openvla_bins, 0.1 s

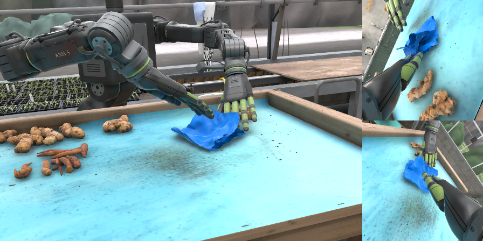R -32 19 671, 5 97 23, 85 -16 50, 29, tips 56 104 74, 26 141 99, 5 154 102, -17 143 100, -40 123 85. L 159 13 883, 25 93 27, 25 -33 91, 30, tips 55 -104 75, 27 -143 97, 5 -154 101, -18 -145 98, -40 -123 85. Camera 1181, -5 -95 -31

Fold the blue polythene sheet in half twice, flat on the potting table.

133 131 128 128 128 128 76 128 128 128 128 128 128 128 128 128 128 127 129 128 128 128 128 128 128 128 128 128 72 128 128 128 128 128 128 128 128 128 128 128 128 128 128 128
